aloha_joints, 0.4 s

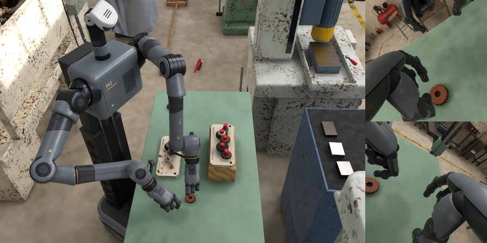R joints 19 69 -54 121 19 -52 65, 509 -222 117, 0 0 -100, 99 12 0, 43, tips 17 6 120, 27 87 121, 6 44 75, -13 40 67. L joints 112 1 -143 89 161 16 -7, 523 -77 70, -3 -2 -100, -63 78 1, 11, tips 17 -27 107, 26 -65 109, 6 -44 75, -13 -41 66. Torso joints 811. Base. Camera 1051 -772 1358, -44 56 -70, 82 57 -5
[1.962, 0.009, -2.502, 1.549, 2.805, 0.284, -0.124, 0.11, 0.017, -0.027, 0.107, 0.026, -0.065, 0.109, 0.006, -0.044, 0.075, -0.013, -0.041, 0.066, 0.323, 1.197, -0.936, 2.115, 0.336, -0.912, 1.127, 0.44, 0.017, 0.006, 0.120, 0.027, 0.087, 0.121, 0.006, 0.044, 0.075, -0.013, 0.040, 0.067, 0.811, 0.000, 0.000, 0.000]

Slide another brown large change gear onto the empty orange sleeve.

[1.935, -0.045, -2.526, 1.470, 2.854, 0.273, -0.163, 0.12, 0.017, -0.026, 0.107, 0.025, -0.065, 0.109, 0.006, -0.044, 0.074, -0.013, -0.041, 0.067, 0.322, 1.197, -0.936, 2.114, 0.335, -0.910, 1.127, 0.45, 0.016, 0.007, 0.120, 0.027, 0.086, 0.121, 0.006, 0.044, 0.075, -0.013, 0.040, 0.066, 0.812, 0.000, 0.000, 0.000]
